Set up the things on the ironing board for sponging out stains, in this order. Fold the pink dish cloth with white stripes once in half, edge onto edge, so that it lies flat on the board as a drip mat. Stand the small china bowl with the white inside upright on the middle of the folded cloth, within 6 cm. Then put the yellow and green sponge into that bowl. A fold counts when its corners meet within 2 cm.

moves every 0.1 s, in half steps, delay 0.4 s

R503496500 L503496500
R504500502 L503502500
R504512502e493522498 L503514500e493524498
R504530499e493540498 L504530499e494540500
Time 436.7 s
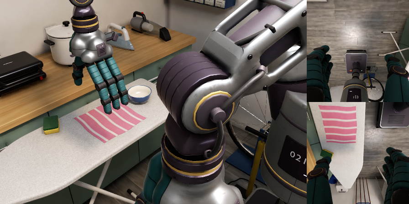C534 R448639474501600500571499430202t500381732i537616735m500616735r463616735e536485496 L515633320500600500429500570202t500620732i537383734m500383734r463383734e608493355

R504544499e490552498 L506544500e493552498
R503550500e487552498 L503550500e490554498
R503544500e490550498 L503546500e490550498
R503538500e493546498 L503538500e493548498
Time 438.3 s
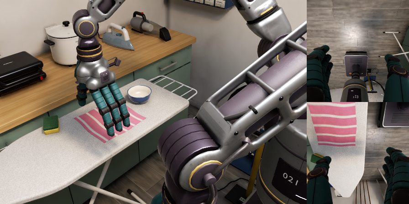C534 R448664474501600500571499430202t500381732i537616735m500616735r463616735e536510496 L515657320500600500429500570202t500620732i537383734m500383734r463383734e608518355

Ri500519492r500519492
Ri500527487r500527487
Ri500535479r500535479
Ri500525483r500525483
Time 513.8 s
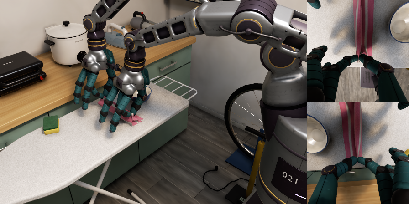C534 R438690548500600490428493431000t500483730i537624732m500509732r463625732e520536517 L473690510486599505572507569000t500519733i537377733m500491732r463377733e573566446

R485516484 L490514485t500486494i500502501m500514494r500502501
R489512488498500504500 L492510488498500504500t500485493i500501500m500516493r500501500
R492510488 L492508488t500486494m500514495
R498506494 L498504491500500503500
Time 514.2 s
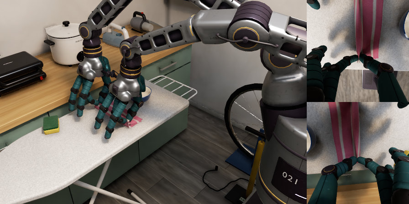C534 R431697541499599489428492431000t500483730i537624732m500509732r463625732e516541516 L467696505484599504572508569000t500519733i537376732m500491732r463376732e571571445

R500498497 L502500496i500499500r500499500
Lt500485493m500516493
Lt500486494m500514494r500499500
hold
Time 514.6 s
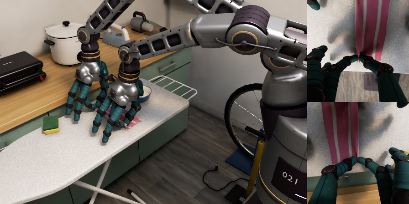C534 R429701539497599489428490431000t500483730i537625732m500509732r463625732e514544516 L465699502483598504572510569000t500519733i537377733m500491732r463377733e570573445

hold
hold
R504494499
hold
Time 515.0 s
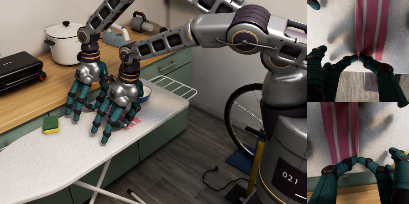C534 R428700539497599489428490431000t500483730i537624732m500509732r463625732e514544516 L465699502482598504572510569000t500519733i537376733m500491732r463376733e570573444

R503494500
hold
hold
hold
hold
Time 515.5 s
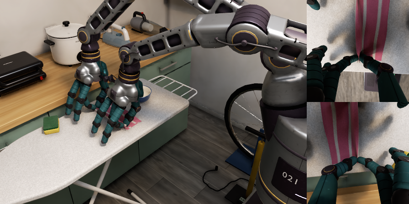C534 R428700539497599489428490431000t500483730i537624732m500509732r463625732e514543516 L465699502482598504572511569000t500519733i537376733m500491732r463376732e570573444

hold
hold
hold
hold
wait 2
